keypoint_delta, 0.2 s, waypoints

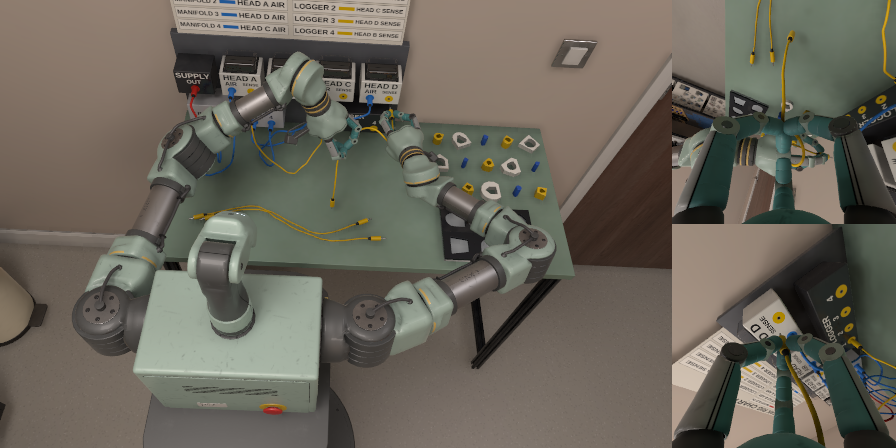R 189 978 938, -20 18 96, -85 45 -27, 7, tips 0 -11 146, 10 6 146, -10 6 147. L 65 944 799, 42 91 -1, -74 35 58, 0, tips 0 8 133, 7 -5 134, -7 -4 134. Base. Camera 2035, 4 85 53, 100 -5 0

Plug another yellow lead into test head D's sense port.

R498516522495491500506487504t500511494i487493492m515490491 L502500501500499498501499500t500495497i493504495m506504495 B500500500
